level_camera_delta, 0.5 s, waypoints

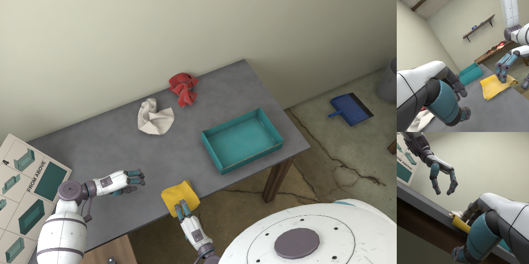R -108 1280 387, -33 64 69, -27 -77 58, 62, tips 21 17 153, 30 99 155, 6 100 155. L -286 1191 482, 49 83 26, -74 56 -38, 25, tips 21 -35 153, 30 -80 155, 6 -80 154. Base. Camera 2007, -3 85 52, 100 4 0

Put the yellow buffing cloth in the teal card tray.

R493491514500500500499t500500500i500499500m500500500 L500500500500500500499t499499500i500500500m500500500 B500500500
